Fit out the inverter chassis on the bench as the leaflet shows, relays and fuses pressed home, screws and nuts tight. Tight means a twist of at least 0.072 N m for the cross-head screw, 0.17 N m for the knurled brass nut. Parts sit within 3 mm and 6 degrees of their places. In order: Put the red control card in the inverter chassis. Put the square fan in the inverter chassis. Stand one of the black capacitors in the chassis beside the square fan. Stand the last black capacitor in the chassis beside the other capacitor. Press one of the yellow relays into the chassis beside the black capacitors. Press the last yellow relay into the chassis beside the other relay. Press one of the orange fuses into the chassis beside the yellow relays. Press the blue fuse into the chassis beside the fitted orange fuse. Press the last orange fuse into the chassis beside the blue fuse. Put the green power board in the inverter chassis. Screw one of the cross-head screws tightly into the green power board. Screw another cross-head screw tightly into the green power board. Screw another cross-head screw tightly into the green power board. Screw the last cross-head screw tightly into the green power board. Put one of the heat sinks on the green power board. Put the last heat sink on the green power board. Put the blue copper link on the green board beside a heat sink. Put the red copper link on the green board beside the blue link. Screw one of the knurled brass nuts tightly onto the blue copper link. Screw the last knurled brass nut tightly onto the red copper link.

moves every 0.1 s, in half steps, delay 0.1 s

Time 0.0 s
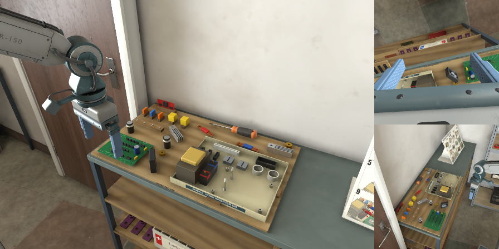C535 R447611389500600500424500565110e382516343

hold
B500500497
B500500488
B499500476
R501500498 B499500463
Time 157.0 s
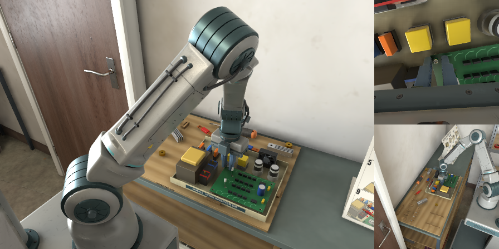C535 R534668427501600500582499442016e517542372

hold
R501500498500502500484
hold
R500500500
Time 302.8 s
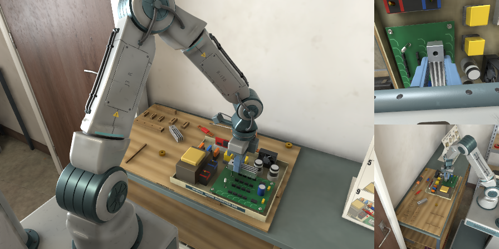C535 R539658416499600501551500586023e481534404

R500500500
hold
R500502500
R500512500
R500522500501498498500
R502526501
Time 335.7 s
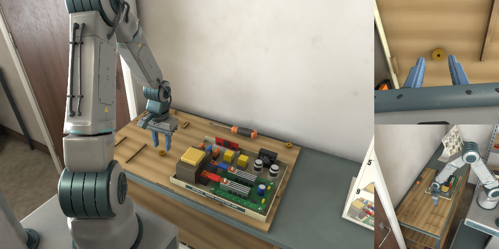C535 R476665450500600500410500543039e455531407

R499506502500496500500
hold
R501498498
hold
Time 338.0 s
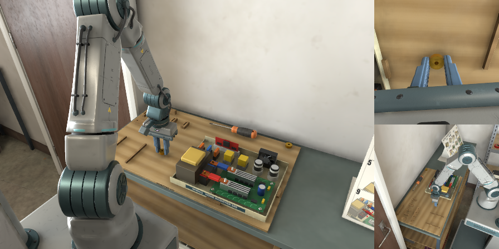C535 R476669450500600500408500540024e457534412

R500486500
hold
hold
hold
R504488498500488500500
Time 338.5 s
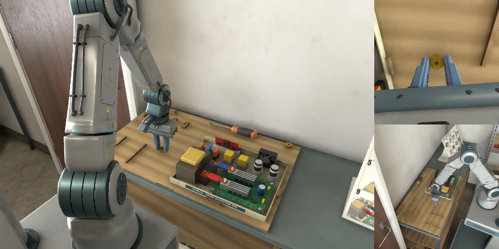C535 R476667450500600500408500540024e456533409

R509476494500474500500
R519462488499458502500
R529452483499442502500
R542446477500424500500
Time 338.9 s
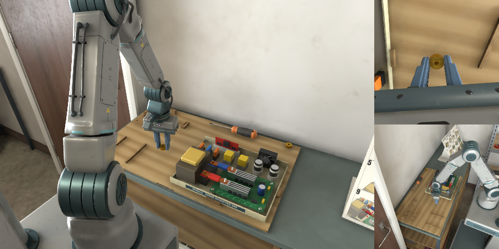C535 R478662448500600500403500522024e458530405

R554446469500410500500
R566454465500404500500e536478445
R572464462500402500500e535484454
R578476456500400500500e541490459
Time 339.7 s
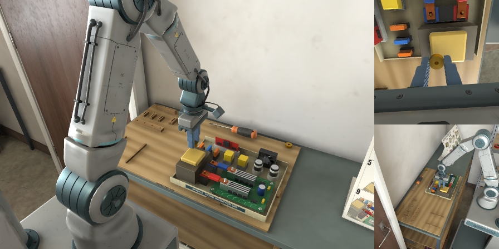C535 R508648432499600499460499409024e475522385

R585504453500400500500
R573506458501404498500
R561512465501408498500
R555520471500420500500e556518473
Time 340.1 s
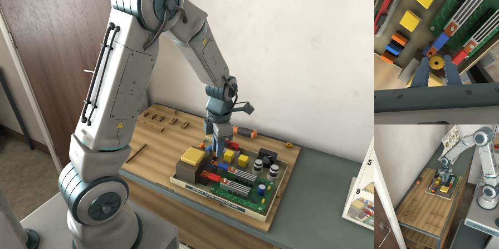C535 R526649422500600499532499405024e487524378

R548530475500434500500e566524468
R532532486500456500500e558524474
R512530496501474498500e541520487
R502518501
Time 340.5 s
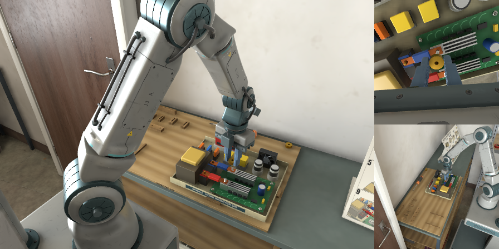C535 R536654417500600499573500431024e499529373

hold
R498500499500500500500
hold
R500500500
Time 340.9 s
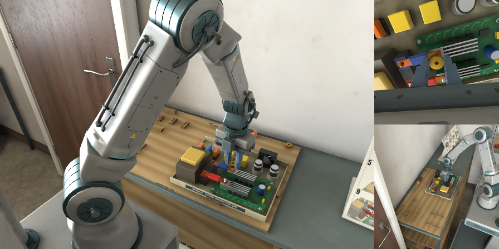C535 R536657417501600500576499435024e501530372

hold
hold
R500504500501500503500
R502506501e515508490
Re513508489
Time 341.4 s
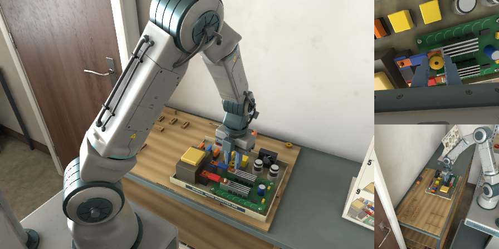C535 R536657418500600500576500435024e503531371

R500504500
Re509504494
R500504500
R502506501e511506493
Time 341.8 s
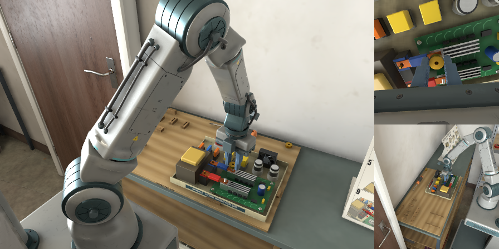C535 R536658418500600500576500435024e504532370

Re510506495
R500502500
hold
hold
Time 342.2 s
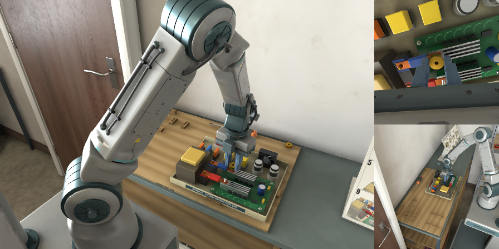C535 R536659418499600500576500435024e506532369

hold
R500506500
R499510502e511508497
hold
hold
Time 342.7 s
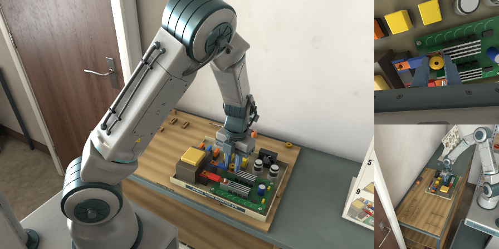C535 R536660418500600500576500435024e507533369

hold
R499506502500550500500
R499506502500598500500
R499506502500618500500
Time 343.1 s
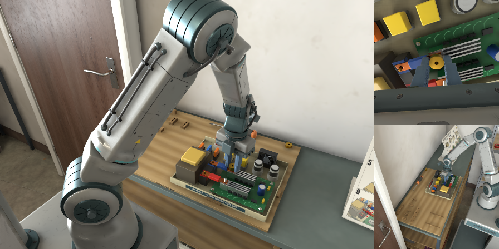C535 R536660417500600500567500425024e506533370

R499506502500620500500
R499506502498622499500
R499504502499622502500
R500506500499622502500
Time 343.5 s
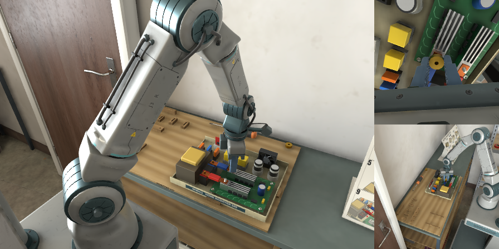C535 R535660417500600500485500401024e501531377

R500506500499622502500
R500506500497622501500
R500506500497620501500
R500506500499620502500
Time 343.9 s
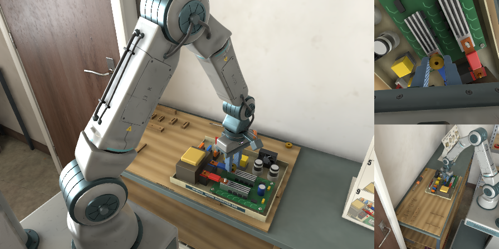C535 R535660417499600500413500450024e496530383

R500504500499622502500
R500504500499622502500
R502504501499622502500e475506541
R502506501499622502500
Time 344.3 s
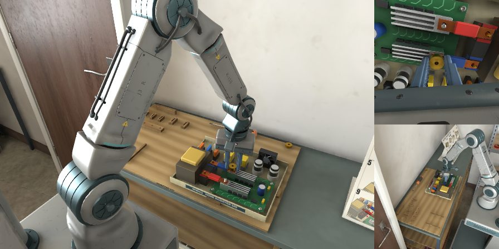C535 R535660417499600501407499536024e491530389

R500506500500620500500
R500506500500620500500
R500506500499622502500
R500506500499622502500
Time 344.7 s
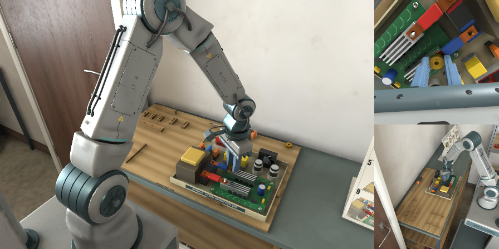C535 R535660418500600501469499595024e486531397

R500506500498622499500
R500506500498622499500
R500506500499620502500
R500506500499620502500
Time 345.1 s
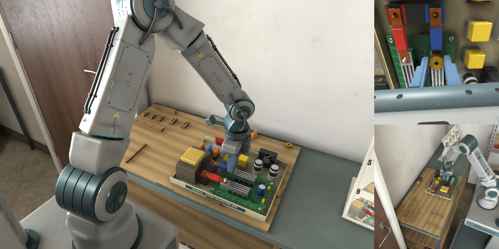C535 R535660418500600501555499583024e480534404

R500506500499622502500
R500506500498622499500
R499506502498622499500
R499506502499622502500e468534549
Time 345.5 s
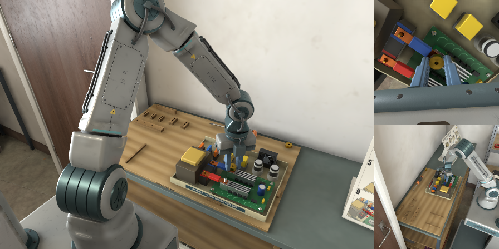C535 R536660418500600500600500509024e475538412

R499506502499620502500
R499506502498620499500
R500504500498614499500
R500504500500572500500
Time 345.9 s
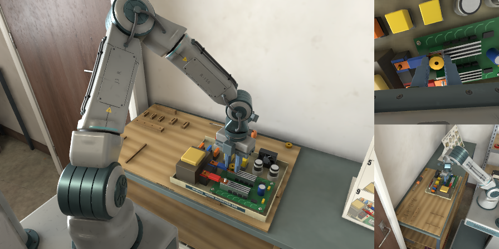C535 R536660417500600500570500428024e468544421

R500504500500528500500
hold
hold
R500504500499500502514
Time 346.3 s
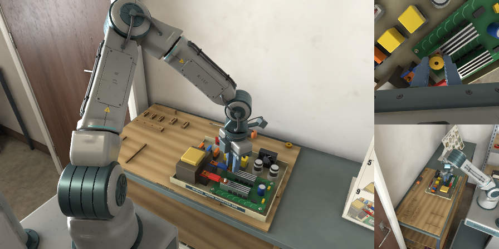C535 R536660417500600500543500410024e466547423

R500504500499500502510
hold
hold
R500500500501492498500
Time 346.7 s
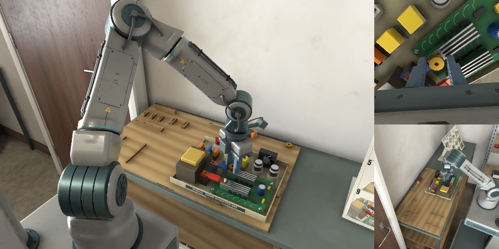C535 R536660417499600500543500410034e467547424

R499498502501450498500
R499496502500406500500
R502496501500384500500
R503498499500382500500
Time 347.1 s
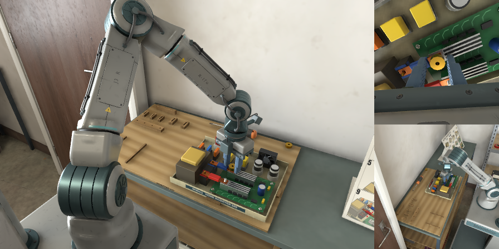C535 R535660418500600500572500431034e468544420

R501498498500380500500
R500498500502380501500
R500500500502382501500
R501500498500382500500e524482468
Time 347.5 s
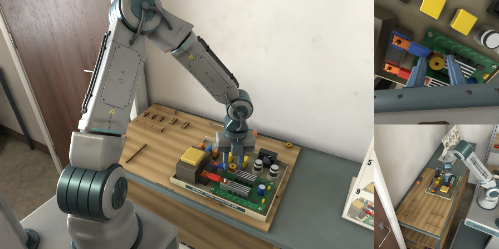C535 R535660418500600500599500513034e475538411

R500500500500380500500
R500500500502380501500
R501500498502382501500
R500500500500382500500
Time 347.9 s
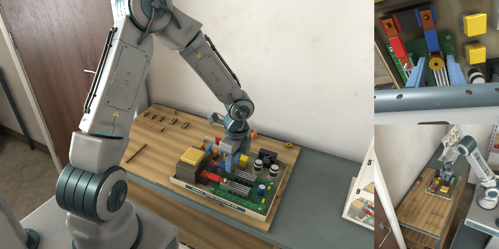C535 R535660418499600501542500591034e482533402

R499500502500380500500
R500500500500380500500
R501500498502382501500
R500498500502382501500
